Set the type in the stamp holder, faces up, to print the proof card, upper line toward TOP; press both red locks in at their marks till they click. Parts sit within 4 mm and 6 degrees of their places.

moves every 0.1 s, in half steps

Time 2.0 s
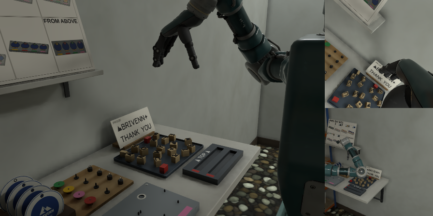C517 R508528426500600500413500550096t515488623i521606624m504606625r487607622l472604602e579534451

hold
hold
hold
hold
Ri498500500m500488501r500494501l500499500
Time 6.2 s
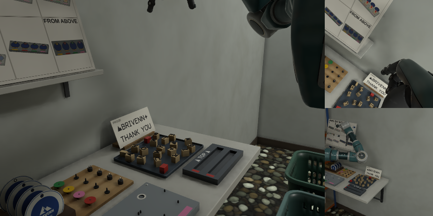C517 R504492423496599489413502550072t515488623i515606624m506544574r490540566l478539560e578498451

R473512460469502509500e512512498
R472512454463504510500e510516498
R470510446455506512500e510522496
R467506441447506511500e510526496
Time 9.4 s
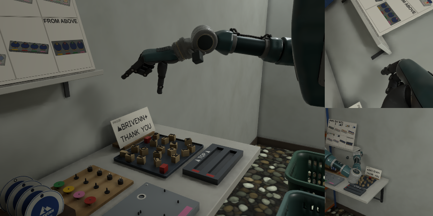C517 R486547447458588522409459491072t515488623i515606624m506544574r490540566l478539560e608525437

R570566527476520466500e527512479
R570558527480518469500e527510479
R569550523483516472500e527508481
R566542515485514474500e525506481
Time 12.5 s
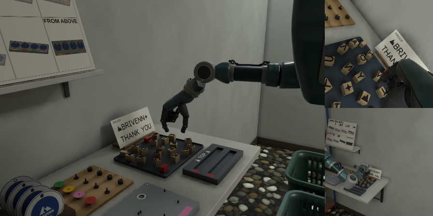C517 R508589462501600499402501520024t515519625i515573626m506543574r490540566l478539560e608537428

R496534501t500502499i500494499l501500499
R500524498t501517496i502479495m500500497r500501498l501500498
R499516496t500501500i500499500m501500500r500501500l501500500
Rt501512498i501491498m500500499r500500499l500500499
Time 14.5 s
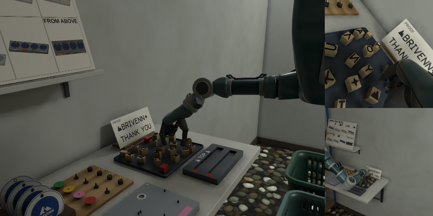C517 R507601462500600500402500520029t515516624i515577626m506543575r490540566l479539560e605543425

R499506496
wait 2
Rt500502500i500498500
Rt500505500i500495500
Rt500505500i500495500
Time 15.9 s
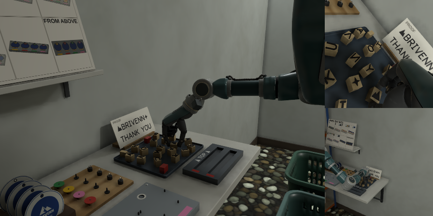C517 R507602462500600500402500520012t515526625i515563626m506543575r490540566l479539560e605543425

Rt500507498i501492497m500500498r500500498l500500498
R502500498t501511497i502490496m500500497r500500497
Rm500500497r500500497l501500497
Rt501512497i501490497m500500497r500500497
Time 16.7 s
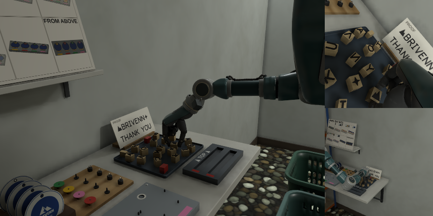C517 R507602462500600500402500520010t515527624i515561626m507544569r491540560l479540555e605543425

R499478496
R499472496m500500497l500500498
R502472498m500500497r499501498l500501498
R508472499
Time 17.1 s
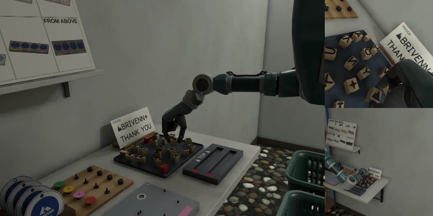C517 R507598462500600500402500520010t515527625i515561626m507544566r491540558l479540552e606541426

R515474495500504500500
R531482491500510500500m500501498r500502499l500501499
R547492488500514500500
R556496486500518500500
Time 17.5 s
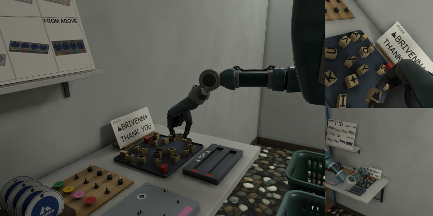C517 R513594461499600500403499526011t515527625i515561626m507545563r490542556l478542551e613538425

R560498483500520500500e553494466
R562498483502520500500e552498461
R562500483502520498500e552498459
R560500483500518498500e547498457
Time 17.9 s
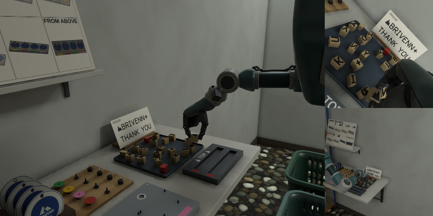C517 R525593458499600501408499539011t515527625i515561626m507545562r490543556l478542551e625537417

R560500483500518500500
R560500483500518500500
R560502483500518498500
R553506487500516498500
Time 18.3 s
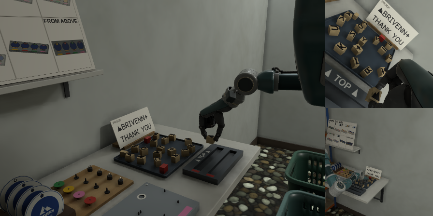C517 R540593455499600500415499552011t515527625i515561626m507545562r490543556l478542551e634537405

R541512489500514498500
R523518492500508500500
R506522497
R498518498
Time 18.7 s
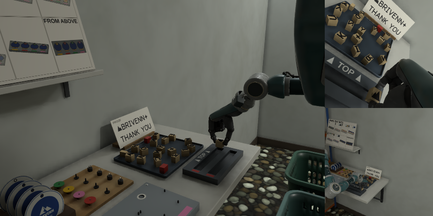C517 R546597453499600500418499558011t515527625i515561626m507545562r490543556l478542551e637538399

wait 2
R500500498
hold
R500502498500500498500
R498504498
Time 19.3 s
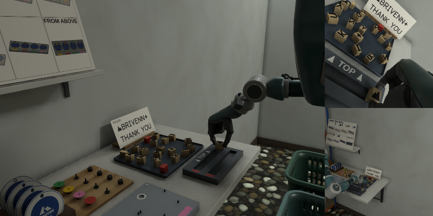C517 R546598454500600500418500558011t515527625i515561626m507545562r490543556l478542551e636539399

R498506498500500498500
R499508496
R499508496
R499508496
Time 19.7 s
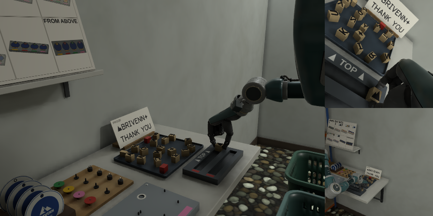C517 R545600453501600500418501558011t515527625i515561626m507545562r490543556l478542551e636540399

R500506498
R500500498
R500502498
hold
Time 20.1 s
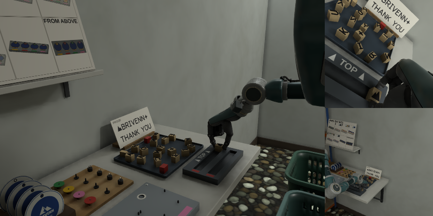C517 R545600453501600500418500558011t515527625i515561626m507545562r490543556l478542551e636540399

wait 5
R502502500
R502502502
hold
hold
hold
Rt501506499i501495499
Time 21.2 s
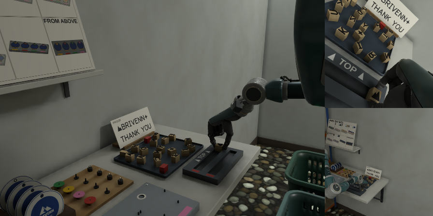C517 R546600454501600500418500558011t515527625i515561626m507545562r490543556l478542551e636540399

Rt500499500i500499500
Ri500501500
Rt500499500i500502500
Rt500499500
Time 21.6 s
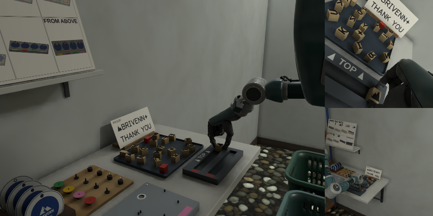C517 R546600454501600500418500558013t515525625i515562626m507545562r490543556l478542551e636539399

hold
Rt500497500i499504500
Ri499505500
hold
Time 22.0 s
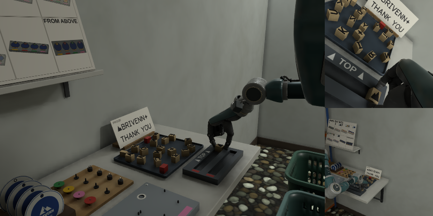C517 R546600454501600500418501558016t515523625i515564625m507545562r490543556l478542551e636540399

Rt500498499i499504500
Rt500496499i499507500m500500502r500498502l500499501
Rt500498499i500508500m500499506r500498506l501498505
Rt500502500m500500507r500500505l500499504
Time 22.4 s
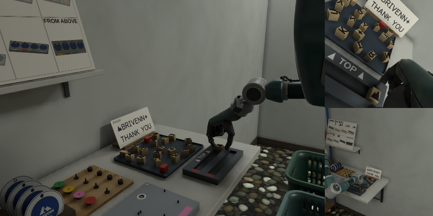C517 R546600454501600500418501558022t515520624i515570625m507544565r490541558l478541553e636539399

Rt500504501m500500506r500500503l501498504
Rm499500505r500500502l501498503
Rt500502500i500501501m499499504r500500502l501499503
Rt500504499i500498500r500499504l500500503
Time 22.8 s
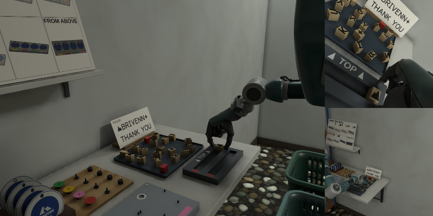C517 R546600454501600500418501558020t515523625i515573625m506544572r490541563l479538557e636539399

R498496498t501508498i501492499m500500499r500500501l500501500
R498486498t501510498i501490498m500500497r500500497l500500498
R498476498i501492499r500500497l501500497
R498472498t499495501i499503501m500500502r500500502l500500502
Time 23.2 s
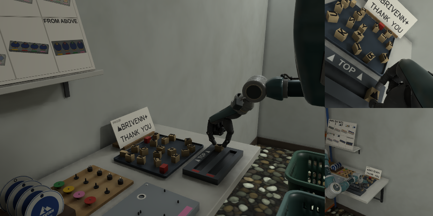C517 R546599454501600500418501558009t516530623i516565624m506543571r490541562l479539557e636539399

R496472501502498500500t499492502m500499503r500500504
R492474503502494498500t499493501m500500502r500500502
R485482505504484497500m500501502r500500502
R473492511506474497500r500500501
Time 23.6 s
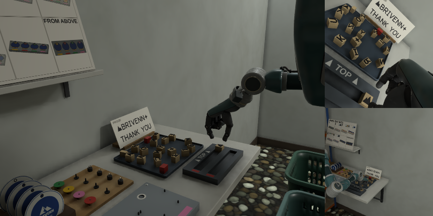C517 R544593455502600502415501553017t515524624i515569625m506543573r490540565l479539559e636536403

R464498514506468497500
R460498517508466497500
R462498517508466497500
R464498516508466499500
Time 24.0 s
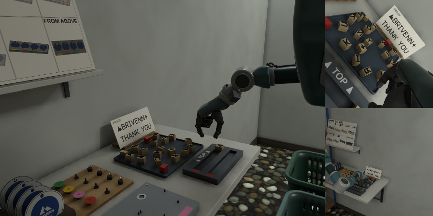C517 R536593459504600507405501530017t515524624i515570625m506544574r490540566l479539559e632529416

R464500516508466499500
R466500516508466499500
R466498516508466501500
R464500516508466501500
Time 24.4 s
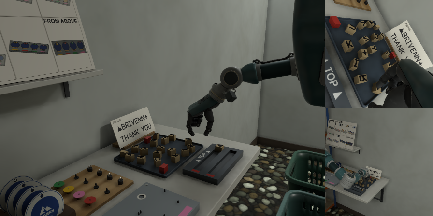C517 R530593463502599513400501508017t515524624i515570625m506544574r490540566l479539559e625523427

R464500516508466501500
R466498516508466501500
R466498516509466503500
R464498516509466503500
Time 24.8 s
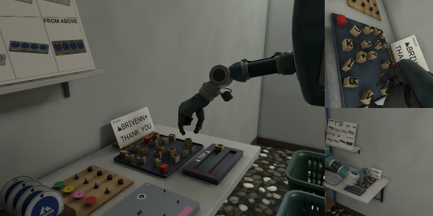C517 R521593468497598520402501480017t515524624i515570625m506544574r490540566l479539559e617523432

R464498516507466503500
R466496516507466503500
R468498514509466505500
R468500514509466505500
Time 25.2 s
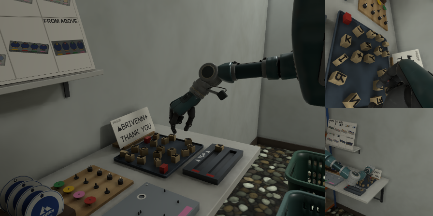C517 R513593472489597524410501456017t515524624i515570625m506544574r490540566l479539559e608530434

R468500516507466505500
R468498516507466505500
R468498516507466505500
R467498520507466505500
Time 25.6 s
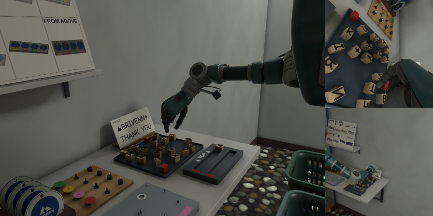C517 R506593476480595524425501434017t515524624i515570625m506544574r490540566l479539559e597534435

R465498520507466505500
R467500520505466505500
R467500518505466507500
R466498516505466507500
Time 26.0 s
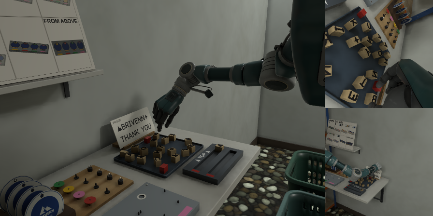C517 R498593481469593521444500417017t515524624i515570625m506544574r490540566l479539559e581536437

R470500513505470505500
R476506512503476506500
R485514507503482504500
R494518501
